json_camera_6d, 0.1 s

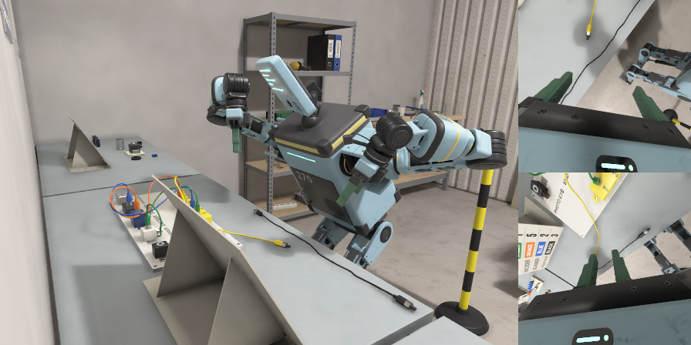R -70 -75 1162, 3 100 0, 10 0 100, 27. L 247 60 989, -40 78 49, 54 -23 81, 110. Base. Camera 1354, 1 -96 -27
{"right": {"position": [-0.070, -0.075, 1.162], "rotation": [-0.995, 0.025, 0.099, 0.099, -0.004, 0.995], "gripper": 0.027}, "left": {"position": [0.247, 0.060, 0.989], "rotation": [-0.740, -0.584, 0.335, 0.544, -0.226, 0.808], "gripper": 0.110}, "base": [0.000, 0.000, 0.000]}

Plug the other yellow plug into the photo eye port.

{"right": {"position": [-0.069, -0.076, 1.162], "rotation": [-0.995, 0.024, 0.099, 0.099, -0.004, 0.995], "gripper": 0.027}, "left": {"position": [0.248, 0.060, 0.989], "rotation": [-0.739, -0.585, 0.335, 0.545, -0.227, 0.807], "gripper": 0.110}, "base": [0.000, 0.029, 0.000]}
